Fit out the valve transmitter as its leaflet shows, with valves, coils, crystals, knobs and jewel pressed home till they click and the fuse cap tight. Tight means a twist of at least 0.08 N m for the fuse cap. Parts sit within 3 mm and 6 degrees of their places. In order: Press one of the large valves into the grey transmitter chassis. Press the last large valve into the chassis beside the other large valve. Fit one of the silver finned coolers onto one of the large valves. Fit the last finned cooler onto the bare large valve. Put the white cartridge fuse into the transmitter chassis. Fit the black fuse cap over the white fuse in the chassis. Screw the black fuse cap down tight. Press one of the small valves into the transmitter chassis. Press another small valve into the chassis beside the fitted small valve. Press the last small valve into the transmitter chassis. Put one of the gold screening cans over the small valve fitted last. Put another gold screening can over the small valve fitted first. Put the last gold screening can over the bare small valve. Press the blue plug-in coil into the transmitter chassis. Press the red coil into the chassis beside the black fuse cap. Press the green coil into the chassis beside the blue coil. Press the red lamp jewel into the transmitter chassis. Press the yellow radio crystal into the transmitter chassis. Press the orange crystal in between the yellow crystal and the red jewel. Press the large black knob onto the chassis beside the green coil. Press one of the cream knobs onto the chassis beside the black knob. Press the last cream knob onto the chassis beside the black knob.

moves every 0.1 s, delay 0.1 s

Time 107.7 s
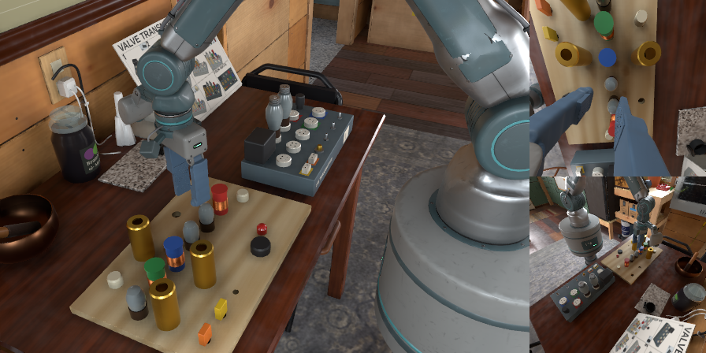C538 R463648421501600501428500570040e527515408

R500508499
hold
hold
hold
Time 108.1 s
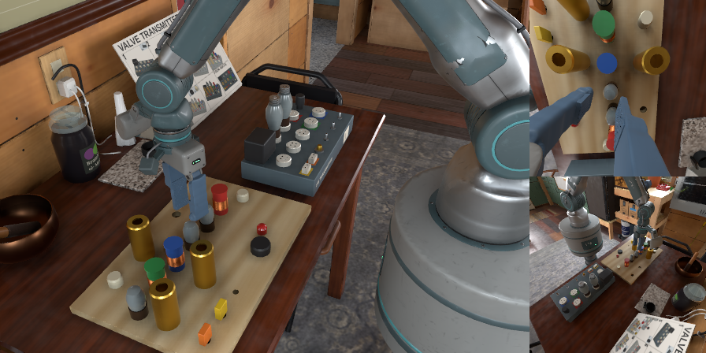C538 R463649421500600500428500570040e526516408

hold
R502500502
hold
hold
hold
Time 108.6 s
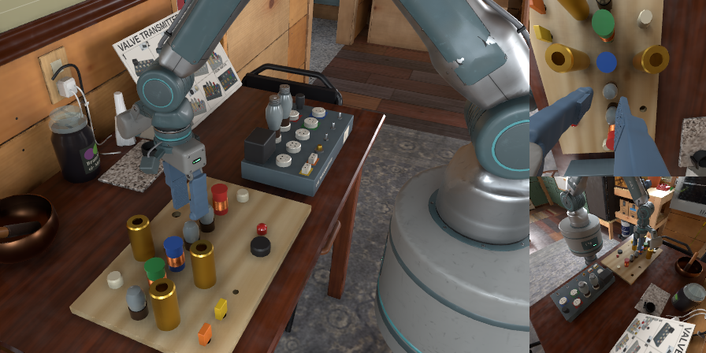C538 R463649421500600500428500570040e526515409

R501510501
R501519501
R500524501
R500523500
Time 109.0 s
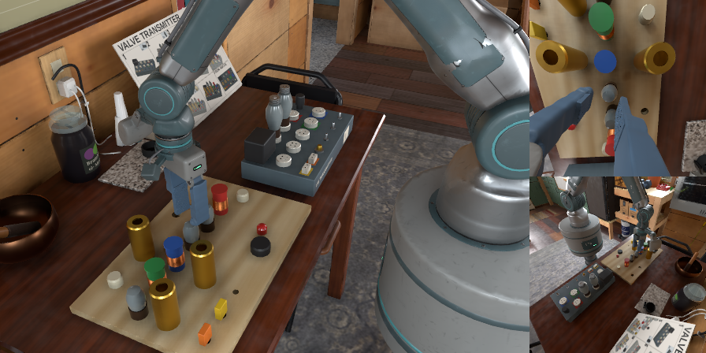C538 R463655422501600500428500570040e523519410

R500523499
R501523499
R501519499
R502514500
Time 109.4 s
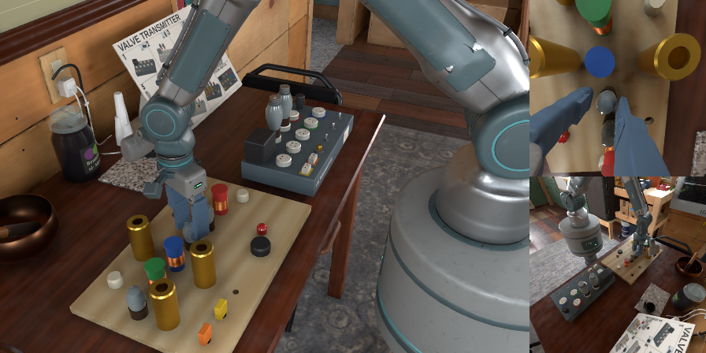C538 R462664421501600500428500570040e518524410

R503508500
R503505500
hold
R502501499
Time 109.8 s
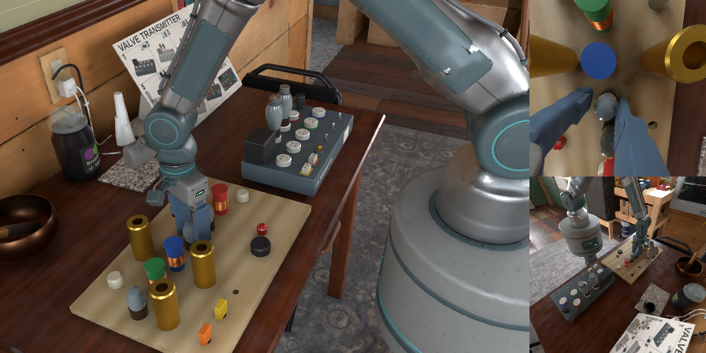C538 R463667421500600500428500570040e517525410

R502500500500500500461
hold
R501500500
hold
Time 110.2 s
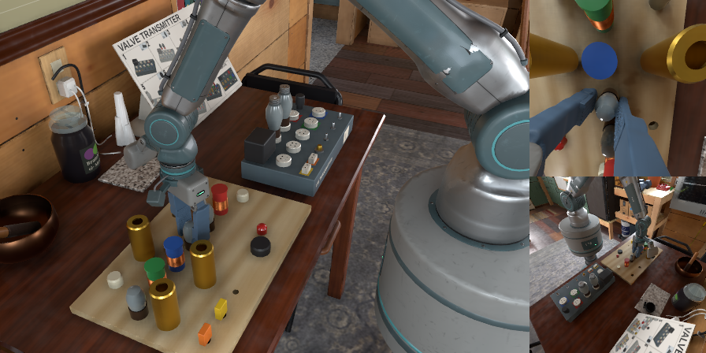C538 R463667421501600500428500570031e517525410

hold
hold
R501499500
R501495500
R502490500
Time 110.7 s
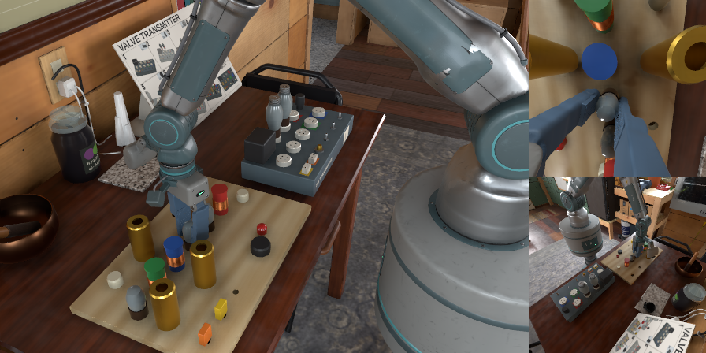C538 R463666421501600500428500570030e517525410

R502485500
R501483500
R501488500
hold
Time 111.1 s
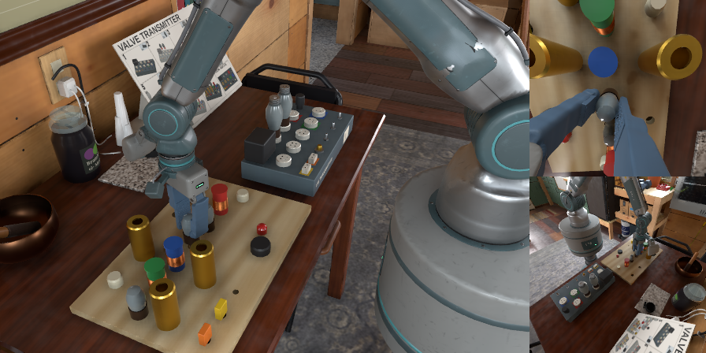C538 R463660421500600500428500570030e520521410

hold
hold
R501486500
R502471502500499501500
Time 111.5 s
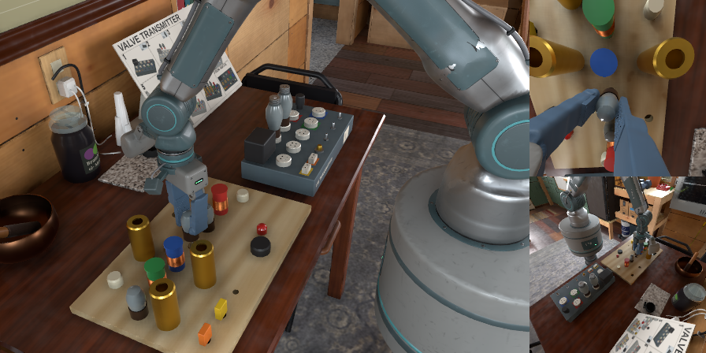C538 R463660421501600500428500570030e521520409

R508457510500493501500
R517454520500485500500
R525463530500477499500
R532478536500471499500
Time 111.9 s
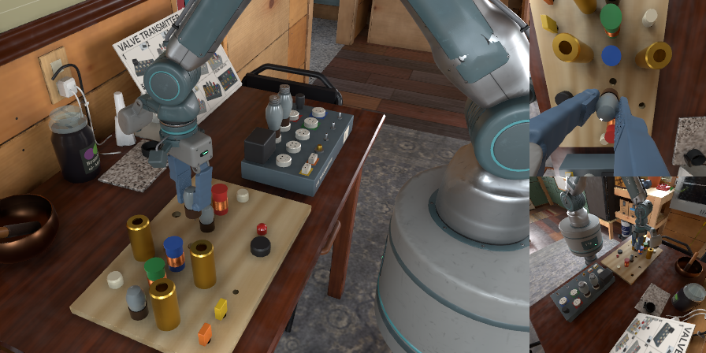C538 R467642426499600501419499559030e534509411

R535492540500468499500
R536498542500467500500
R536501542501467500500
R536501542501467500500
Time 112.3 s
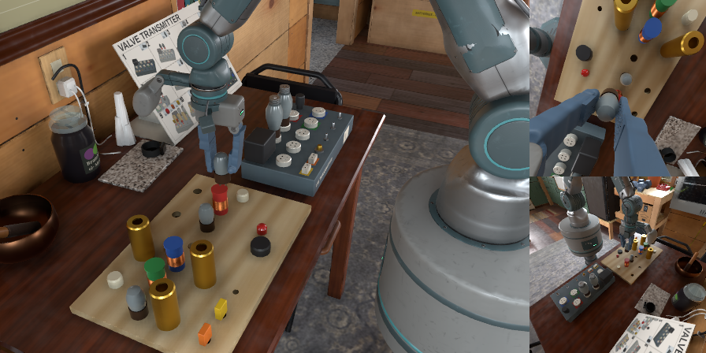C538 R481639443499600500401499517030e543505418

R537501541501467499500
R537501541500467499500
R538501539500467499500
R538502539501468499500
